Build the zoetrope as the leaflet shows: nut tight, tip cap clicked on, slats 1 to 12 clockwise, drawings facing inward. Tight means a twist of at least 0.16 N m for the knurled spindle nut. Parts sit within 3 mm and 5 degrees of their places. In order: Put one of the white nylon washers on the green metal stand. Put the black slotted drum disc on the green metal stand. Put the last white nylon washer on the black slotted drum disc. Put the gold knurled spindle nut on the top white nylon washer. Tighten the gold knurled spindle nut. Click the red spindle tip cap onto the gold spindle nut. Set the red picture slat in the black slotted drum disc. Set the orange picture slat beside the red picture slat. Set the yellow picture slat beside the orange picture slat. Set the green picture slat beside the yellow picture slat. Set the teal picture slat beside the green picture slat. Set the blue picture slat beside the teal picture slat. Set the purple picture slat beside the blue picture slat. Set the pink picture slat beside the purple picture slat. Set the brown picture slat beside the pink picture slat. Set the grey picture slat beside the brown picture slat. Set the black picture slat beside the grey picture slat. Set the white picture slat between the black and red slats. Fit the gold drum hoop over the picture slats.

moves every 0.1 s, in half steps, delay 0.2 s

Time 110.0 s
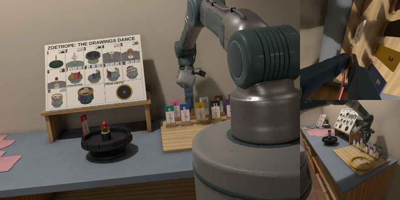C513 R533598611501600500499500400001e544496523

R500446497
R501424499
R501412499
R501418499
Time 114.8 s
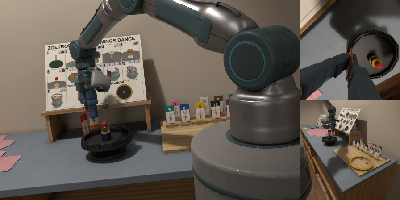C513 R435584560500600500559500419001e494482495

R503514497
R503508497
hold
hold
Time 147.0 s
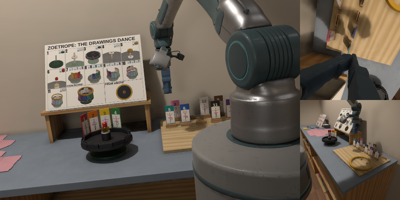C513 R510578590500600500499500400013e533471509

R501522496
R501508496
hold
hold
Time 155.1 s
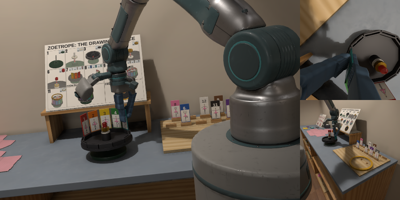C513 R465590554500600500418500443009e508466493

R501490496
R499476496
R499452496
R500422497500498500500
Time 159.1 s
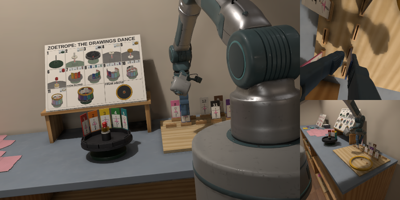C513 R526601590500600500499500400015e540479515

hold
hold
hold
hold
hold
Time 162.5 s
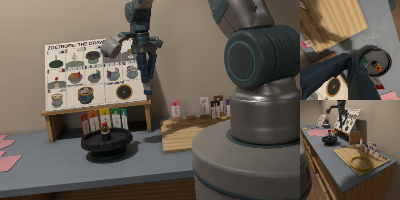C513 R484556557501600500423501436001e523447482

R441562449500562503500
R472588472500556503500
R493596490500546503500
R503586497501528501500
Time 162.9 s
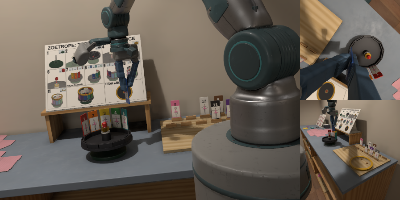C513 R469564545501600500403501475001e515450481

R503568497
R501544496
R501528499
hold
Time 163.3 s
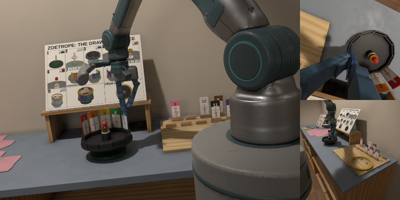C513 R468581544500600500400500492001e512456486

R503502500
hold
hold
hold
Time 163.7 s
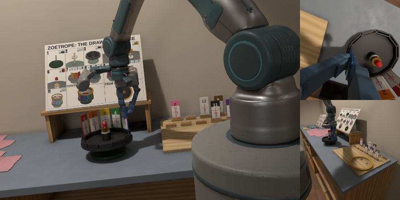C513 R468583545500600500400500492001e511457487

R503500497500502500500
R503504497
R503508497
R503510497
R503512497
R501512499
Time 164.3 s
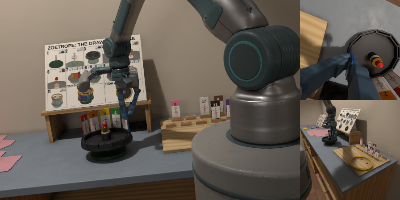C513 R468585544500600500400500492001e511458487

R501508499
hold
hold
hold
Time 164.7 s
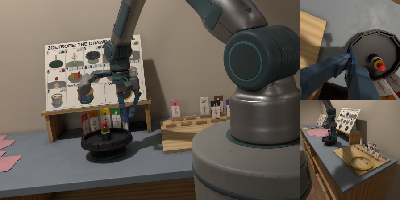C513 R468587544500600500400500492001e510459488

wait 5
R503504497
R503508497
R503510497
R503506500500500500514
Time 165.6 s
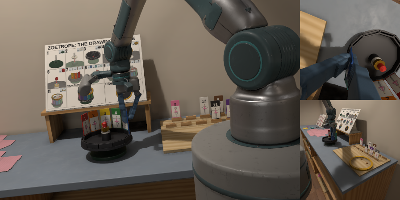C513 R469589544500600500400500492001e510459488

R503504500500500500509
hold
hold
R500492497
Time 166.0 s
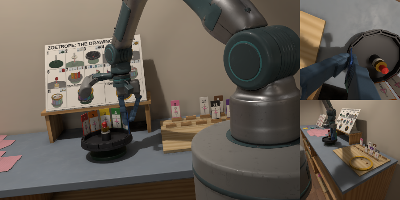C513 R469590545500600500400500492015e510460489

R499480496
R497462497
R499434499500498500500
R506410500500494500500
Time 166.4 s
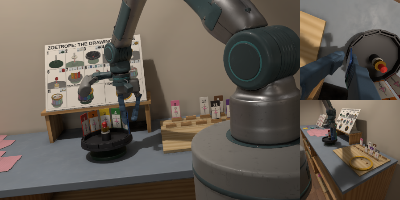C513 R468587544500600500400500492015e510458488

R531402511500476500500
R564418524500456500500
R598456538499450501500
R619492545497452500500
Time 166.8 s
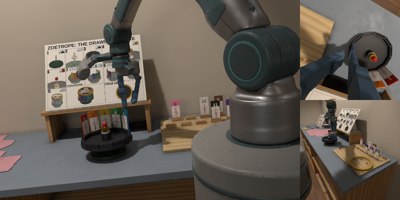C513 R474569547500600501403500476014e518449482

R629512550499454499500
R629514550501454499500
R629514550501454499500
R630514548501454499500
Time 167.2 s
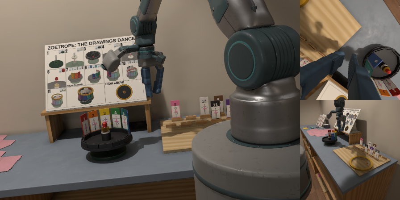C513 R499570557499600500417499445015e530448487

R629516550499454499500
R629518550500454497500
R629522550501454499500
R629524550501454499500
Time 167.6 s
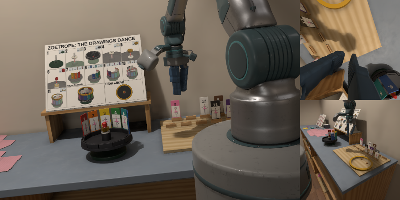C513 R525573568499600499439499420015e541451494

R629524550501454499500
R626526550501454499500
R619526545501456499500
R607526542501460499500
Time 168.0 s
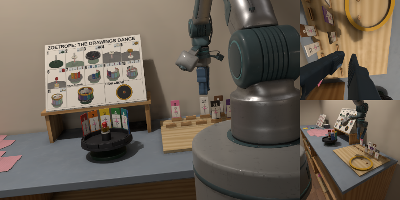C513 R551579579499600500469499405015e554458502

R589520535500466497500
R571516528501474496500
R548510520503482497500
R530504510501490499500
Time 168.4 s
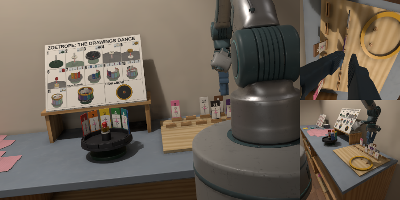C513 R570584587499600499494499400015e564466508

R513500504
R503500500501498499500
hold
hold
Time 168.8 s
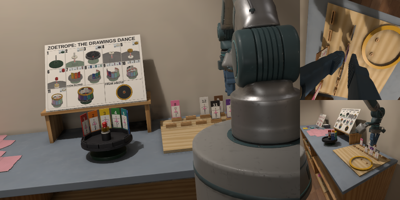C513 R574585588500600500499500400015e566468509

R499496499
hold
R497496497
R496496499
hold
R499498499
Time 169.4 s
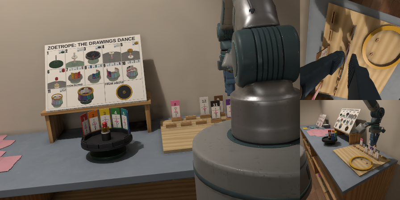C513 R574585588500600500499500400015e565467509

hold
hold
R499508499
R500520500
R499542501
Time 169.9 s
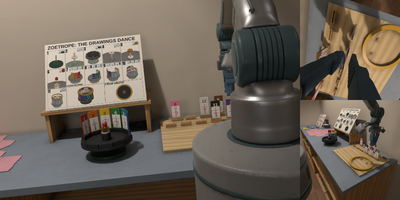C513 R574585589500600500499500400015e565468510

R500554503
R499558501
R500546503
R500530503
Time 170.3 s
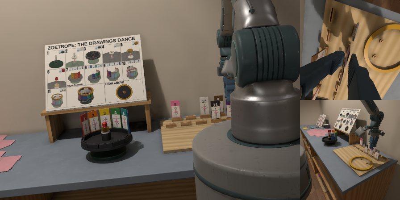C513 R574594589500600500499500400015e566474513

R500518500
R500508500
hold
hold
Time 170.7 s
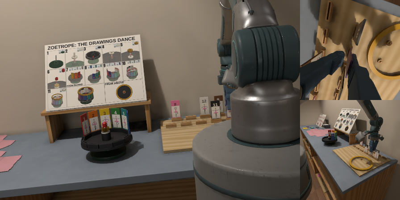C513 R574601590500600500499500400015e566477515

R499498499500500500485
hold
hold
hold
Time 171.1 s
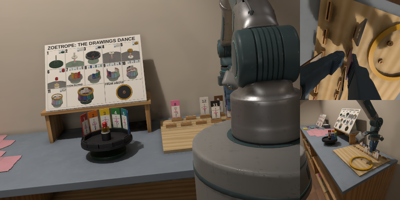C513 R574601590500600500499500400007e566478516

hold
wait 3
R500496494
hold
hold
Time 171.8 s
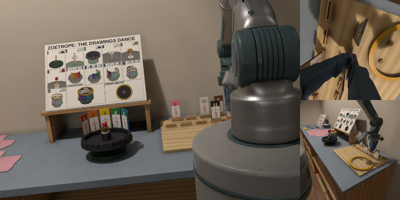C513 R574601590500600500499500400001e566477515

hold
R500492494
R500488497
R500482497
R500478497
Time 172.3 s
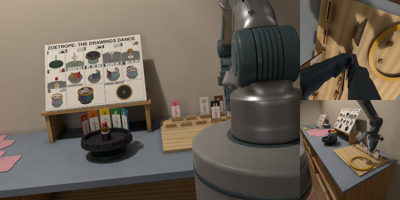C513 R574601590500600501499501400001e566477515

R500476497
R500474497
R499462499
R499446499
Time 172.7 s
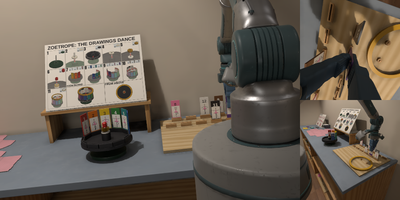C513 R574597590500600500499500400001e566475514

R500422500
R500410497
R500418500
R499438499
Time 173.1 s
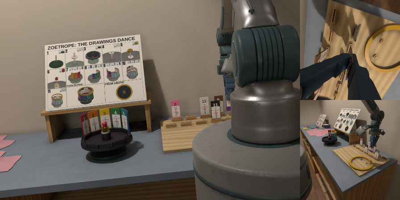C513 R574585590500600500499500400001e565467509

R499466499
hold
hold
hold
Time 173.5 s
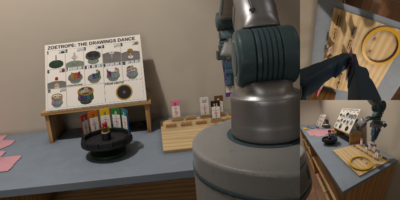C513 R574574590500600500499500400001e565464507

R487492493500508500500
R469486483500516500500
R439476467500528500500
R414468456500538500500
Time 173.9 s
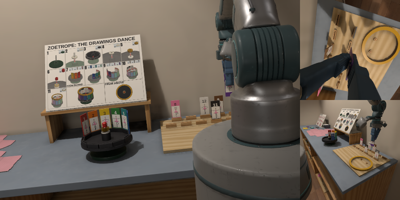C513 R572574589500600500495500400001e564462506

R394462445500546500500
R385460439500552500500
R383458439499554501500
R383460439499554501500
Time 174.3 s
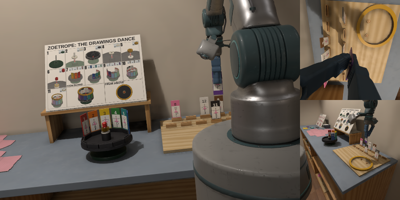C513 R554568580501600501467501406001e554452497

R381462438499554501500
R381466435499554501500
R381468435499554501500
R381474438500554503500
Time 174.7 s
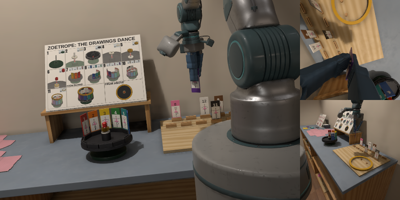C513 R530560567501600500433501426001e543444487

R380478436500554503500
R380484436500554503500
R378488435499556501500
R378492435499556501500
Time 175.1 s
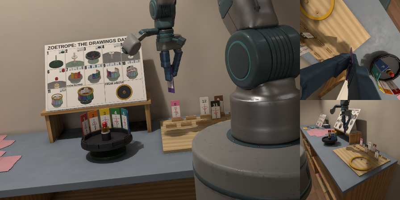C513 R505556554501600500410501457001e534441478

R378494435500554503500
R384502438500554503500
R398528446501558501500
R421560458500560500500
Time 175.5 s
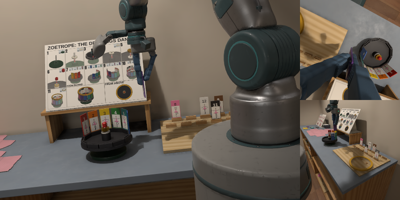C513 R480554541500600500400500495001e523441473

R455586475500554503500
R484596490500544503500
R501588499500528503500
R504572499501512501500
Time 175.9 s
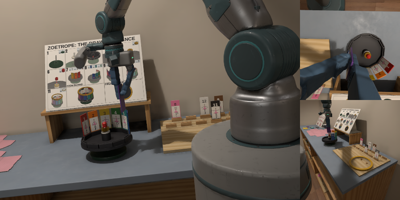C513 R466568534501600500406501535001e514447477

R501548499
R501530496
R503512497500500500500
hold
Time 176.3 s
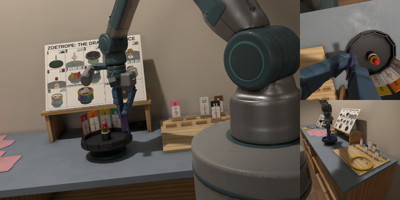C513 R466582534500600500410500543001e510452481

hold
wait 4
R503496500
hold
hold
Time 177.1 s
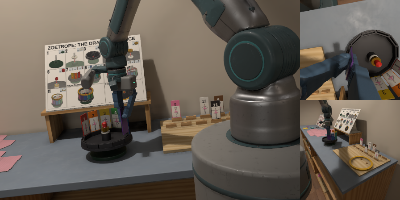C513 R466583534500600500410500543001e510453481

hold
R501502496
R503506494
R503510494
R503510497
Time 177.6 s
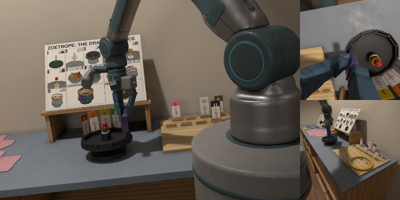C513 R466584534500600500410500543001e510453481

R501512499
R501512499
R501508499
hold
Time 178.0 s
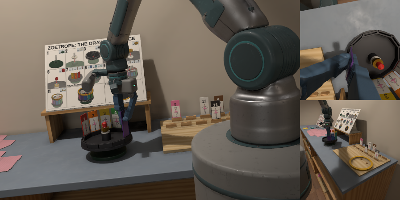C513 R467586534500600500410500543001e509454483

R503498497
hold
hold
hold
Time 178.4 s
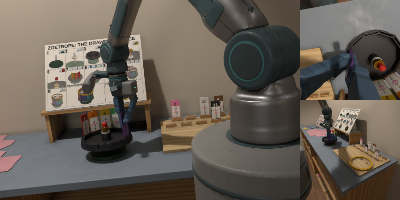C513 R467587534500600500410500543001e509455483

R501502499
R501508499
R501510499
R501506499500500500514
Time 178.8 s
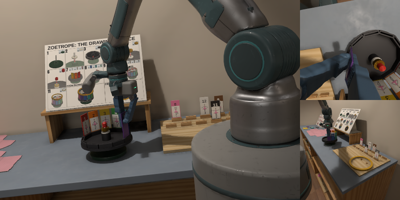C513 R467588534500600500410500543001e509455483

R503502497501500501509
hold
hold
R500494500
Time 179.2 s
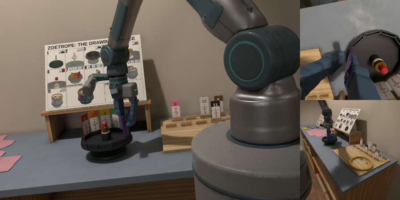C513 R467590533500600500410500543016e508456483

R497480500
R497458500
R499426499500494500500
R506404503500484500500
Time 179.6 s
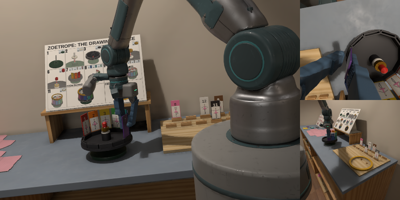C513 R466588534499600500410499543015e509454482

R528404528500456500500
R558428558499426499500
R583466586499416499500
R596496599500418500500
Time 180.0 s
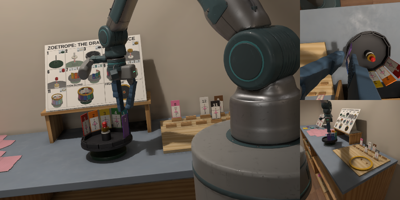C513 R469570537499600501403499523015e517447479

R600514603500420500500
R599516605500420500500
R595518609500422500500
R590522613501420499500
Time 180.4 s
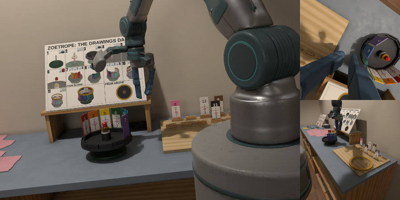C513 R488570558499600500407499464015e525452490

R583528615501420499500
R575532617501420499500
R566536617501422499500
R556538610503428500500
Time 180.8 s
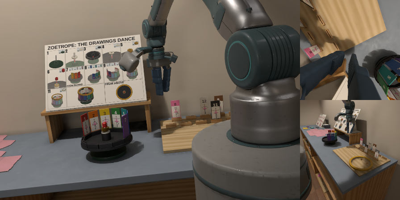C513 R506575582499600499441499419015e532466505

R542534593503440500500
R530528575503452500500
R516520552503466500500
R508512531503480500500
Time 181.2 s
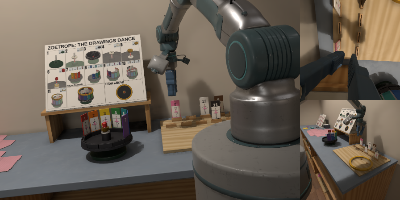C513 R516582604499600499485499401015e536486518

R504502513
R503498503501498499500
R500498497501500499500
hold
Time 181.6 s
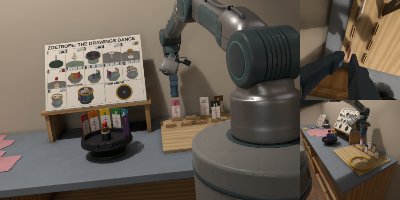C513 R518584610499600500498500400015e537493521

hold
R500516494
R499536493
R500560494
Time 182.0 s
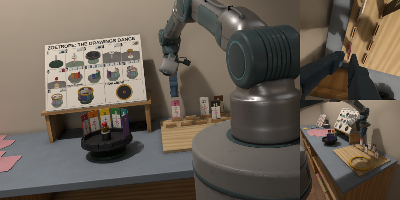C513 R518585610500600500498500400015e536493521

R501566501
R503556503
R501534501
R501512499
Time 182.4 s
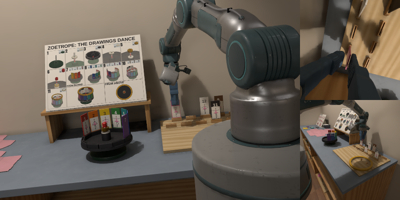C513 R517597610500600500498500400015e536501523

hold
hold
R501498499
R501498499500500500485
